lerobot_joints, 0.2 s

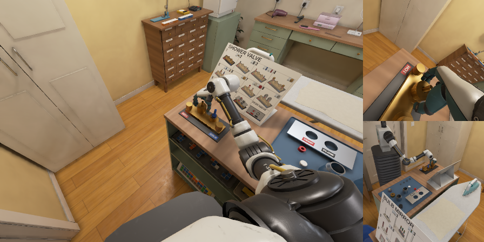R joints 23 31 90 43 -78 -21, 536 -382 68, -1 -1 -100, 93 36 -1, 61, tips 15 9 125, 24 85 126, 6 84 125, -10 40 66, -21 39 59. Torso joints 405. Base. Head -25 50. Camera 65 -38 643, 57 -27 -77, -42 -91 0
{"j1.pos": 23.2, "j2.pos": 30.8, "j3.pos": 89.7, "j4.pos": 43.0, "j5.pos": -78.0, "j6.pos": -20.6, "grip.pos": 63, "thumb_x.pos": 15.0, "thumb_y.pos": 8.7, "thumb_z.pos": 124.5, "index_x.pos": 23.6, "index_y.pos": 84.6, "index_z.pos": 125.6, "middle_x.pos": 6.4, "middle_y.pos": 84.4, "middle_z.pos": 125.4, "ring_x.pos": -10.0, "ring_y.pos": 40.2, "ring_z.pos": 65.9, "little_x.pos": -21.1, "little_y.pos": 39.4, "little_z.pos": 59.2, "t1.pos": 405.0, "forward.pos": 0.0, "left.pos": 0.0, "turn_left.pos": 0.0, "pan.pos": -25.0, "tilt.pos": 50.0}

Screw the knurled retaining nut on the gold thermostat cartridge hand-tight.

{"j1.pos": 32.6, "j2.pos": 32.4, "j3.pos": 76.0, "j4.pos": 59.0, "j5.pos": -87.9, "j6.pos": -51.4, "grip.pos": 59, "thumb_x.pos": 15.0, "thumb_y.pos": 11.7, "thumb_z.pos": 124.5, "index_x.pos": 23.6, "index_y.pos": 81.6, "index_z.pos": 125.7, "middle_x.pos": 6.4, "middle_y.pos": 80.4, "middle_z.pos": 125.3, "ring_x.pos": -10.0, "ring_y.pos": 40.3, "ring_z.pos": 66.0, "little_x.pos": -20.8, "little_y.pos": 39.3, "little_z.pos": 59.1, "t1.pos": 405.0, "forward.pos": 0.0, "left.pos": 0.0, "turn_left.pos": 0.0, "pan.pos": -24.9, "tilt.pos": 50.0}
